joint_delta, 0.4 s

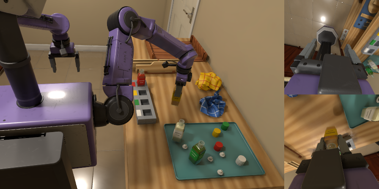R joints 140 2 -63 108 59 -67 48, 323 -573 159, 0 -1 -100, -93 37 0, 44. L joints 155 -6 45 92 7 -78 72, 422 -41 249, 0 0 -100, 0 -100 0, 94. Torso joints 760. Base. Camera -415 -202 801, 74 -19 -65, -18 -98 8

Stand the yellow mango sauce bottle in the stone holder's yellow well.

R495372637497523489530490 L500501500502499502499500
